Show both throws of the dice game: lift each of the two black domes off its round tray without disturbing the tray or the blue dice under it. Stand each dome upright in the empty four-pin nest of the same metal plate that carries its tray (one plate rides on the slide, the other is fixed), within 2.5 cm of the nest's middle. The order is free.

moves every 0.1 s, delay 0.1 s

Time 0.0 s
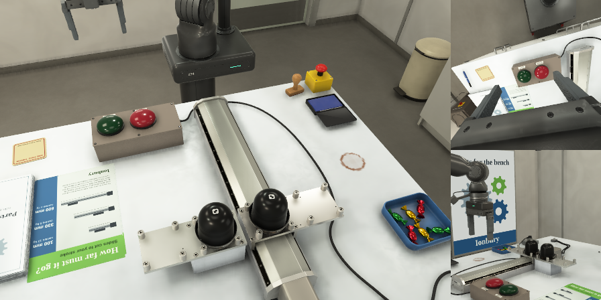C546 R417613463500600500595500530110e463534551

hold
R504501495
R511504486498500499500
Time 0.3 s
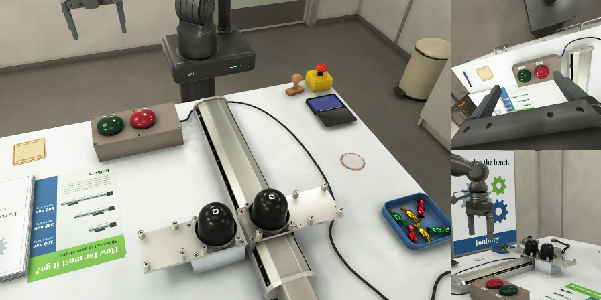C546 R417613463500600500595500530110e463534551

R520508474496500499500
R527510464495500499500
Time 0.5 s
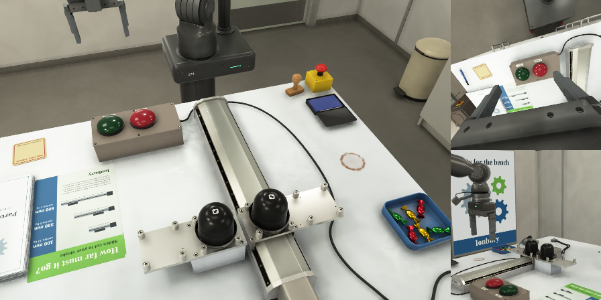C546 R420614459501600498595500530110e462535550

R531512458494500498500
R532513456493500498500
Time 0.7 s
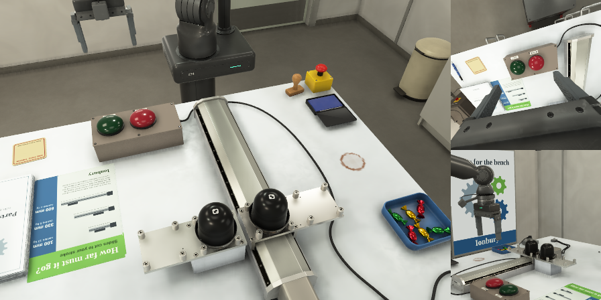C546 R427617451502600494595500530110e462535546

R533513456492500498500
R532513456492500497500
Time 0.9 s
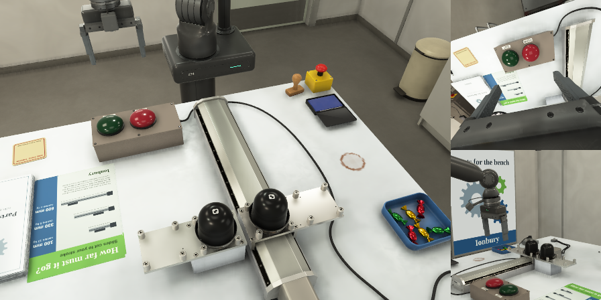C546 R432619443503600491595500530110e461536542

R532513455491500497500
R532512455490500497500
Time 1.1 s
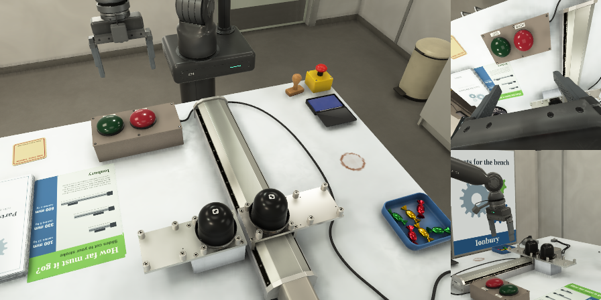C546 R441623431505599484595500530110e461538537

R532512455490500497500
R532512455490500497500
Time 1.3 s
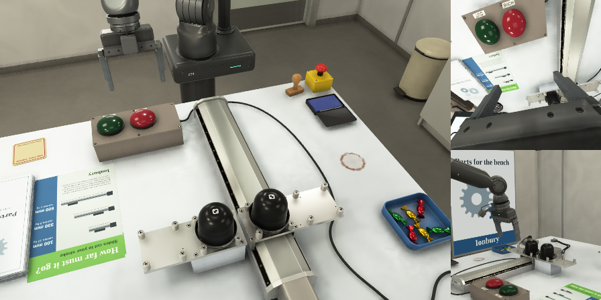C546 R448625422507597477595500530110e461539532

R533511455490500497500
R532510455490500497500
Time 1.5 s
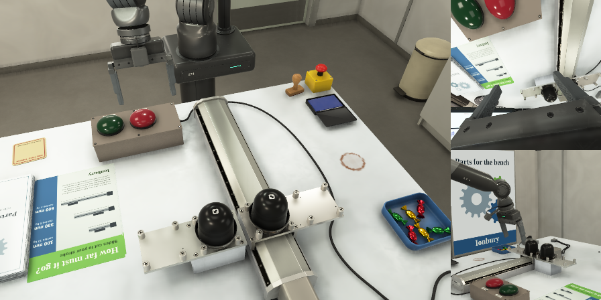C546 R455628412509595470595500530110e461541526

R533512456491500497500
R533512456491500497500
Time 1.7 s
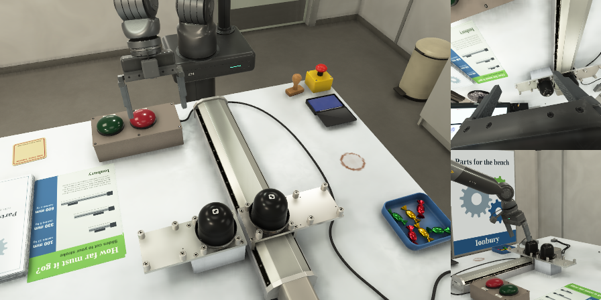C546 R460629405511593465595500530110e462544520

R532512456491500497500
R531512456491500498500
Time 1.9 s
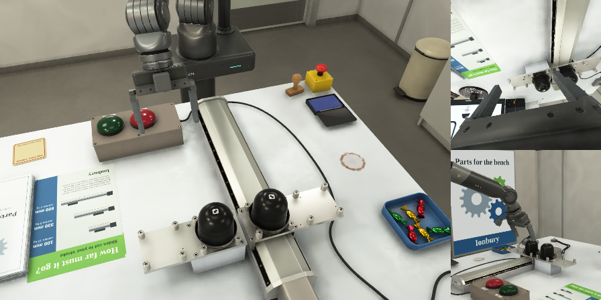C546 R468632395513591460595500530110e463547514

R531513456492500498500
R531514456492500498500
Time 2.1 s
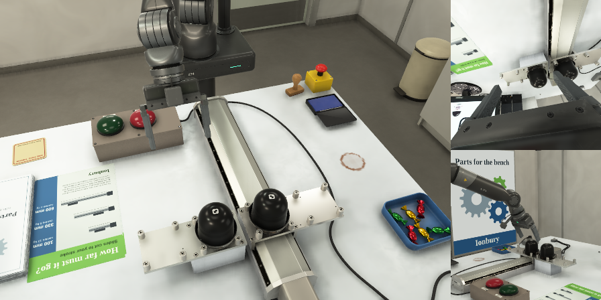C546 R476636383515587453595500530110e464551508

R528516457493500498500
R525518461495500499500
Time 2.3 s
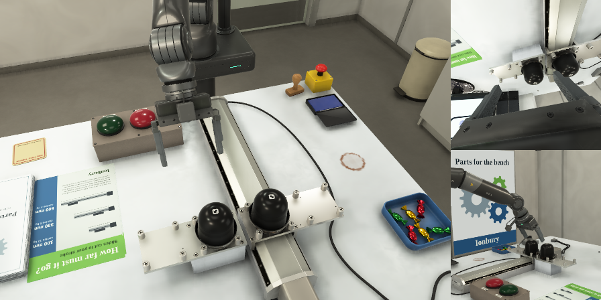C546 R483639374516584449595500530110e466556501

R518518469497500499500
R511515480
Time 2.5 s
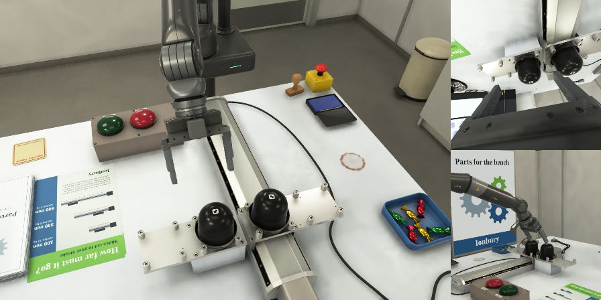C546 R488643366517583447595500530110e469562494

R504509489
R501504496499500500500
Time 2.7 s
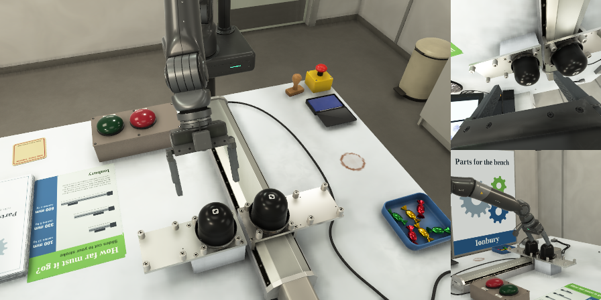C546 R490646363517583446595500530110e470566490

hold
hold
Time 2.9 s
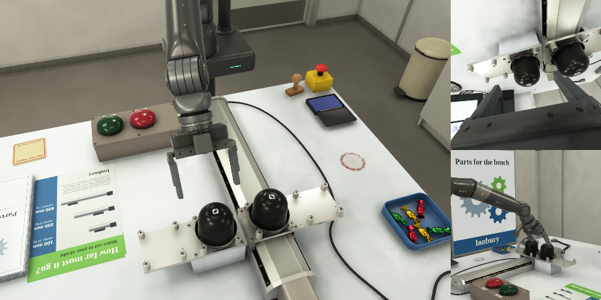C546 R490647362517582446595500530110e470567489

R500500499
R501505494
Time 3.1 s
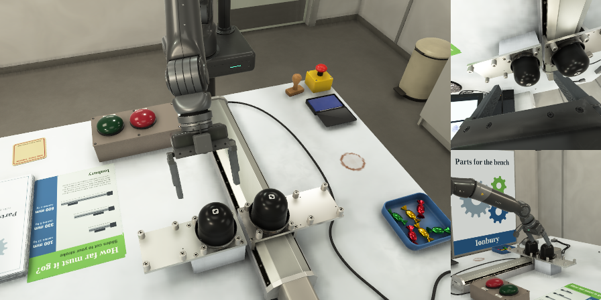C546 R490647362517582446595500530110e470567489

R503512489
R505519483
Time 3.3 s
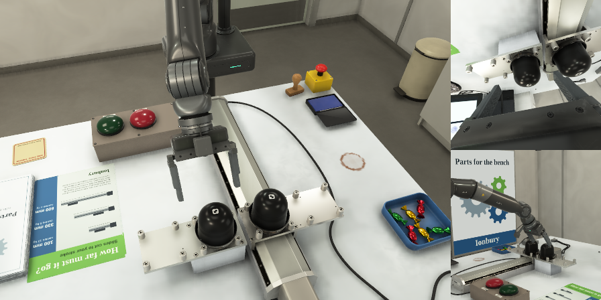C546 R490647361517582446595500530110e471568488

R507523479500500500485
R506524480
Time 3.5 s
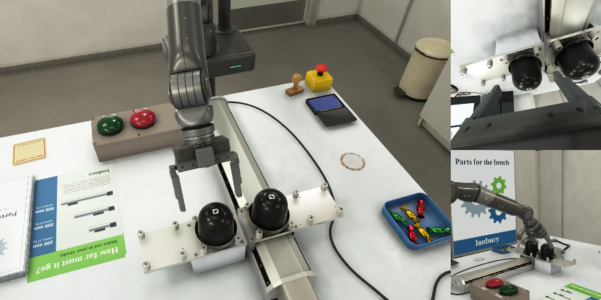C546 R492653356517582446595500530110e471572485

R504521485499500500460
R502515489499500500460
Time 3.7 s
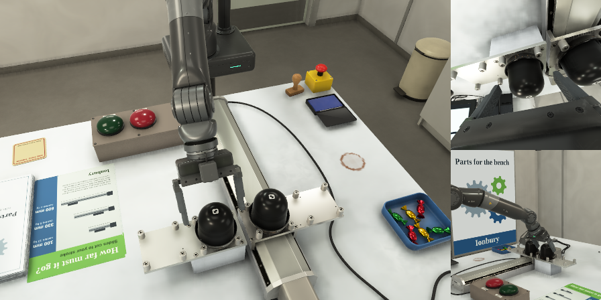C546 R493658352517582446595500530109e473578480

R502510492500500500460
R501505496500500500460
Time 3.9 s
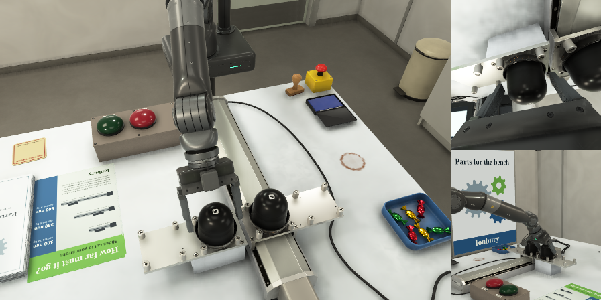C546 R494661350517582446595500530092e473582478

R501502499500500500462
hold
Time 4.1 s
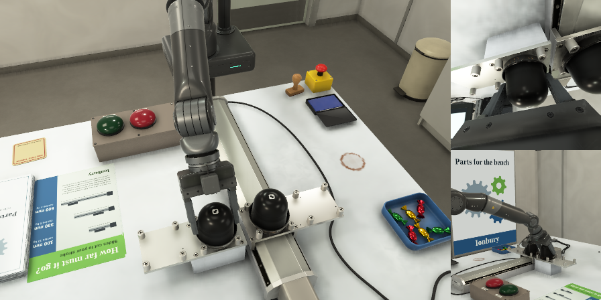C546 R494662349517582446595500530075e473584477

R500500501500500500490
R500500501500500500490
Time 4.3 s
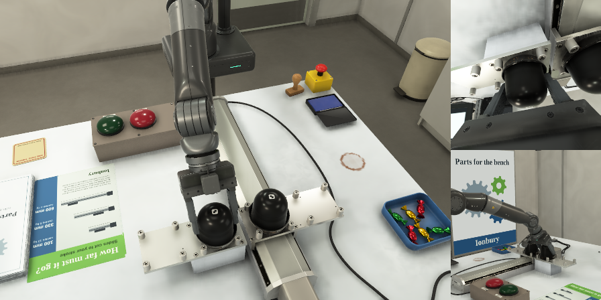C546 R494662349517582446595500530074e473584477

R500500500500500500490
hold
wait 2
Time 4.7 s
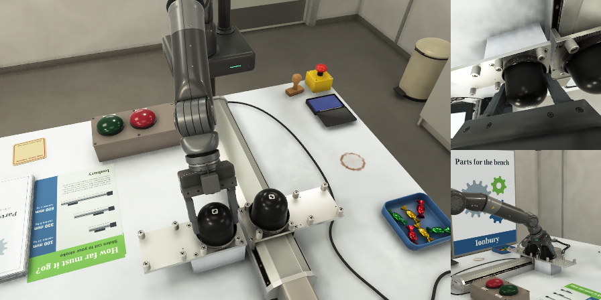C546 R494662349517582446595500530074e473583477

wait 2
R500495500
R500490500
R500481500
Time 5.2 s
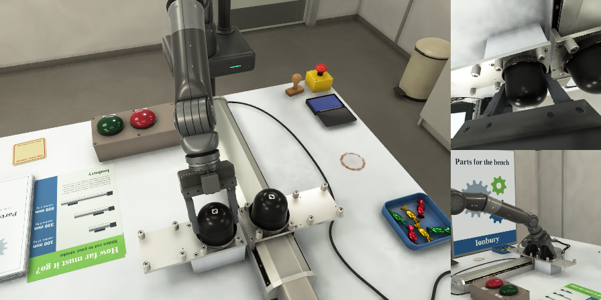C546 R494661349517582446595500530074e473583477

R498476499
R486472495
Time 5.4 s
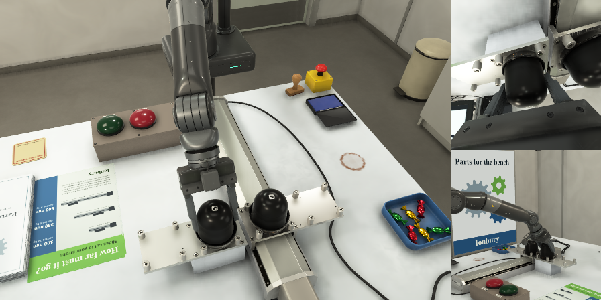C546 R494658349517582446595500530074e473582478

R471475491
R458485488
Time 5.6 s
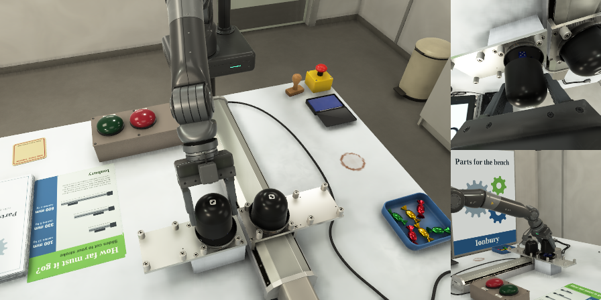C546 R492652349517582446595500530074e472581478

R452497486
R453508486
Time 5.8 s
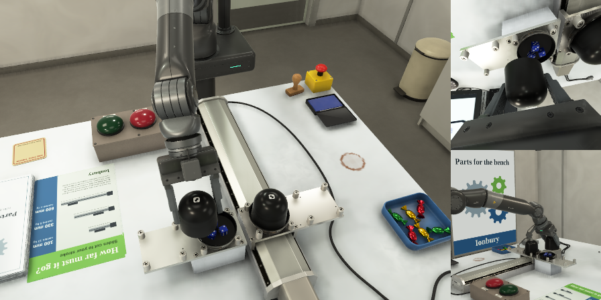C546 R485648347517582446595500530074e468583477

R460513487
R474516492
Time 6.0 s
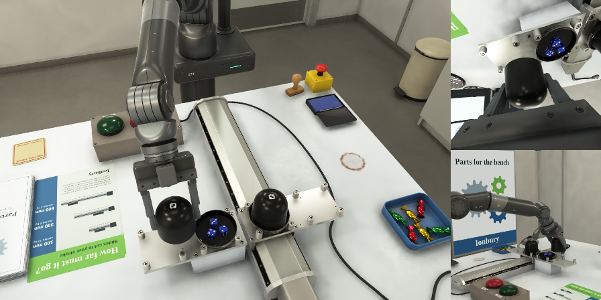C546 R475649344517582446595500530074e463588474

R489516497
R498510499
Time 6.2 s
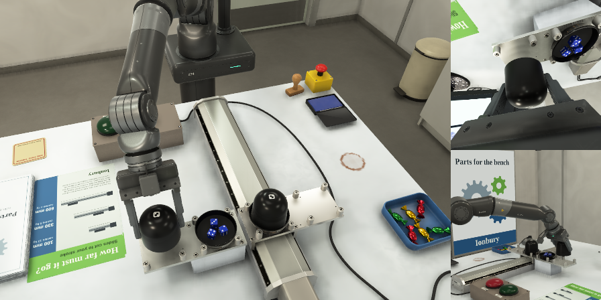C546 R466653341517582446595500530074e460593473

hold
hold
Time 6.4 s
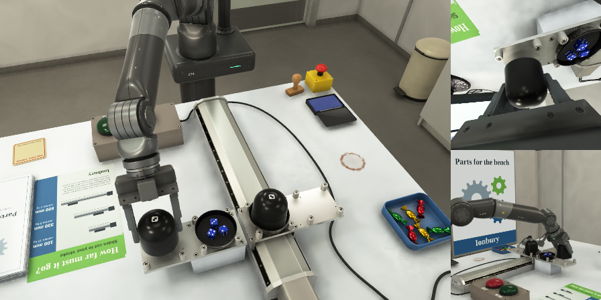C546 R465656341517582446595500530074e459594472

hold
hold
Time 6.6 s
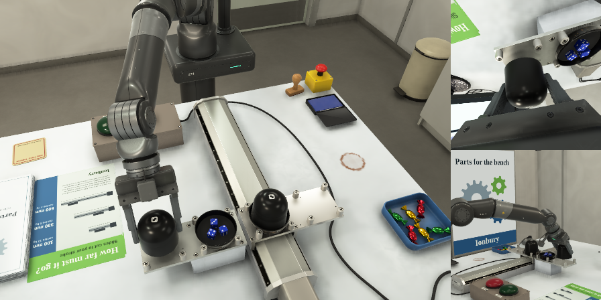C546 R465656341517582446595500530074e459594472

R500506500
R500512500
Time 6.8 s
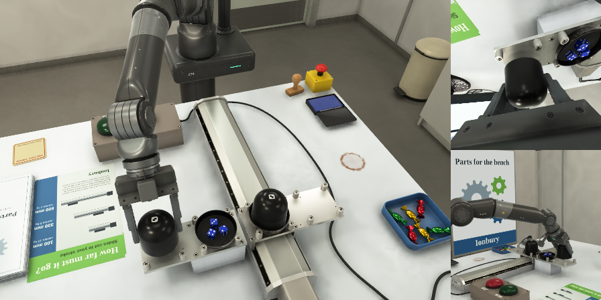C546 R465656341517582446595500530074e459594472

R501516500
R501515500
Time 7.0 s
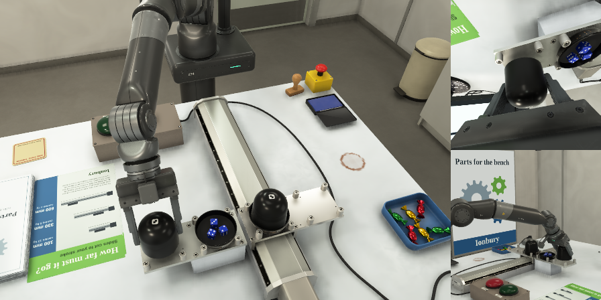C546 R465658341517582446595500530074e459594472

R500512500
R500507499500500500520
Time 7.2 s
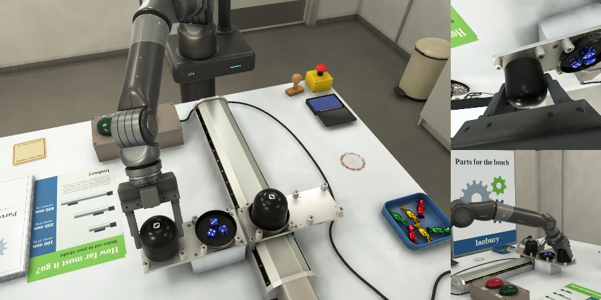C546 R466662341517582446595500530074e459595471

R500503500
hold
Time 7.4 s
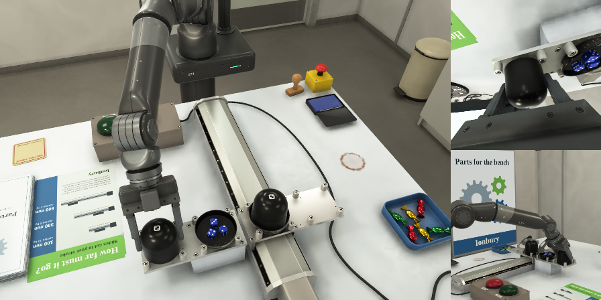C546 R466663340517582446595500530074e459596471

hold
hold
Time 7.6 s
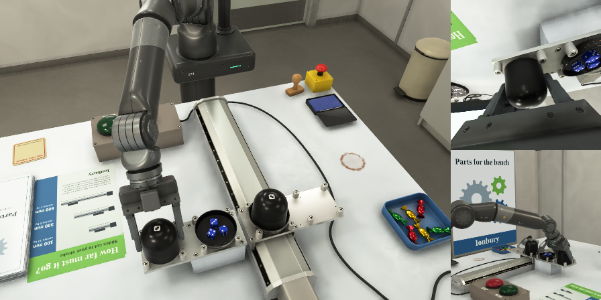C546 R466664341517582446595500530080e459596471

hold
hold
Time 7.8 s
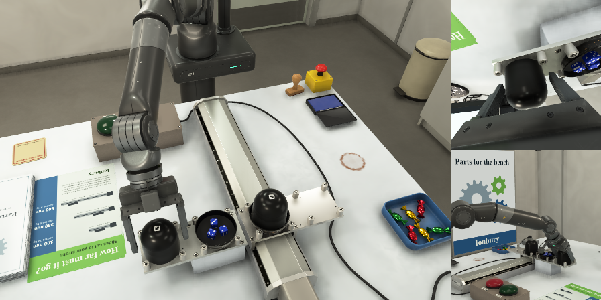C546 R466664341517582446595500530094e459596471

hold
R498491506500500500516
R496480513
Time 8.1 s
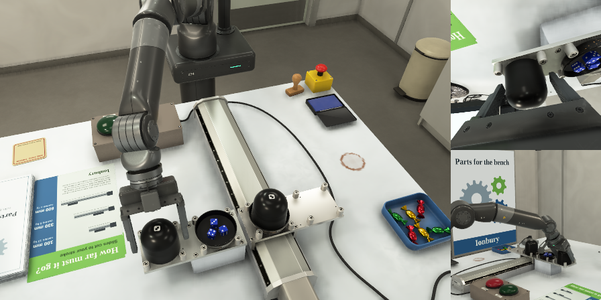C546 R466664341517582446595500530094e459596471

R496467522
R500462528
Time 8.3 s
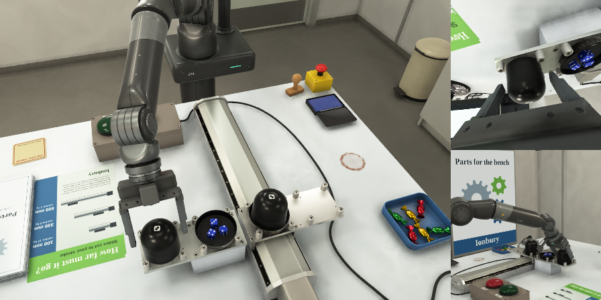C546 R465661342517582446595500530094e458591474

R515466529
R533477527
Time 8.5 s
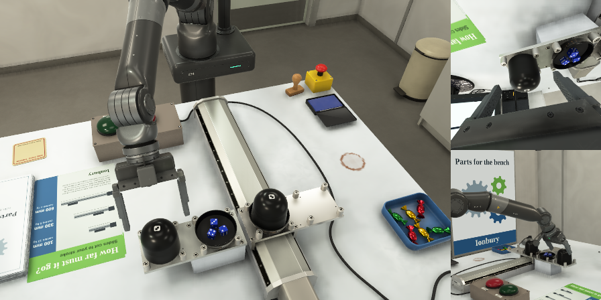C546 R464654347517582445595500530109e457581479

R545487523
R549493519
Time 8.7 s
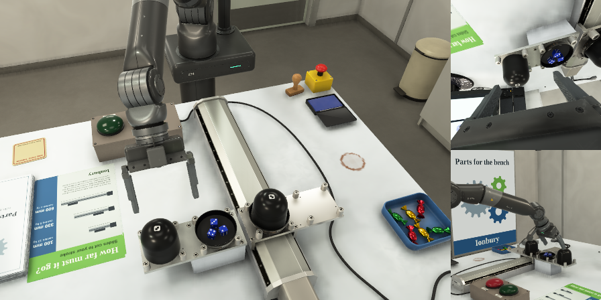C546 R469647354517582445595500530110e461573485

R552497517
R553498517
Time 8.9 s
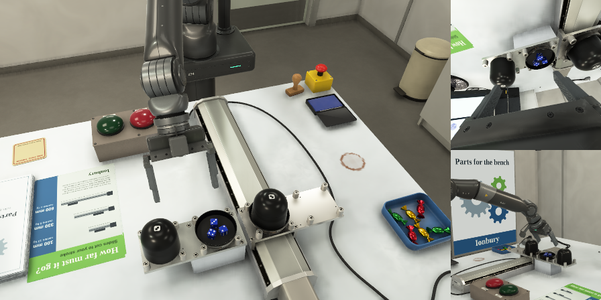C546 R479645358517582445595500530110e466569488

R552499517
R552499516
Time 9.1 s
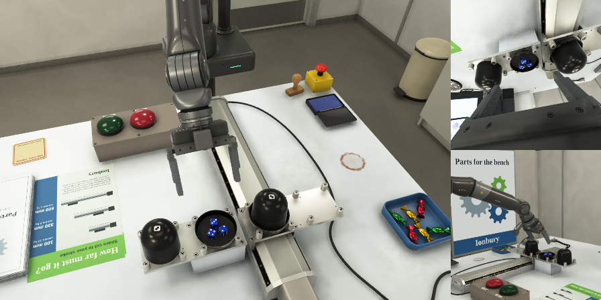C546 R490644362517582445595500530110e472566490

R549500514
R545502511
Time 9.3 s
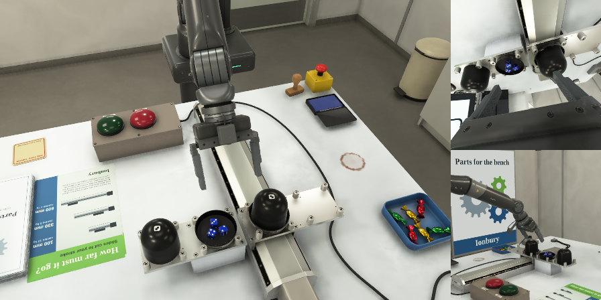C546 R502644366517582445595500530110e478564492

R532505505
R519507500
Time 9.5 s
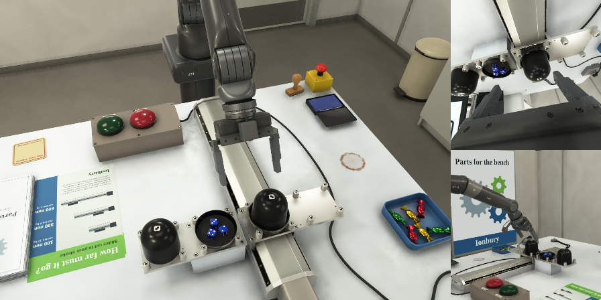C546 R515644369517582446595500530110e484563494

R509505498
hold
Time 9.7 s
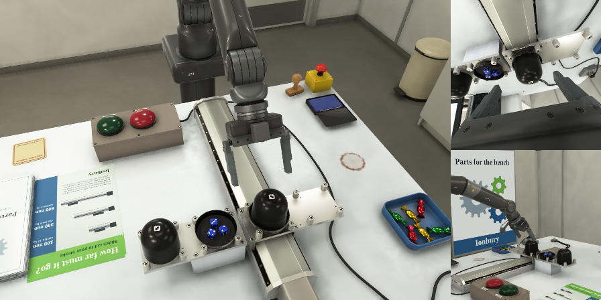C546 R518646369517582446595500530110e487564493

hold
hold
